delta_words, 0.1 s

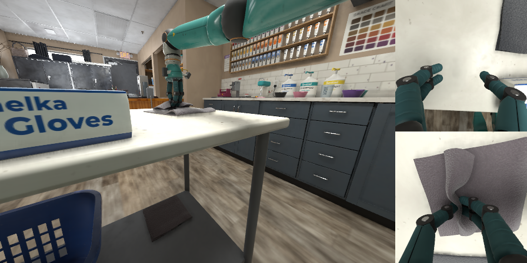R -98 20 571, 0 100 -1, 66 -1 -75, 0, tips 0 -12 146, 12 4 148, -12 5 147. L -471 -65 80, -17 95 24, 82 0 57, 70, tips 0 44 146, 12 -42 147, -12 -43 147. Head -34 14. Camera 907, 0 25 97, 100 0 0

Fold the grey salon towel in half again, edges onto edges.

R right 0t500519492i500484493m500487494 L right 0 close 1t500500500i500500500m500500500
